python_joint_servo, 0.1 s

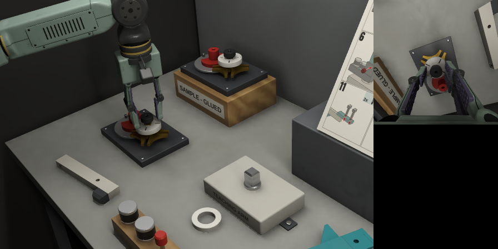R joints -60 96 81 103 82 97 83, 714 68 81, 0 1 -100, -79 61 1, 41. Torso joints 618. Base. Camera 12 -597 664, 66 52 -54, 57 -82 -10
arm.servo_j([-1.045, 1.671, 1.419, 1.806, 1.439, 1.700, 1.452])
arm.gripper.move(0.041)
torso.move(0.618)
base.move(0.000, 0.000, 0.000)

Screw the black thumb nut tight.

arm.servo_j([-1.049, 1.698, 1.440, 1.804, 1.415, 1.674, 0.922])
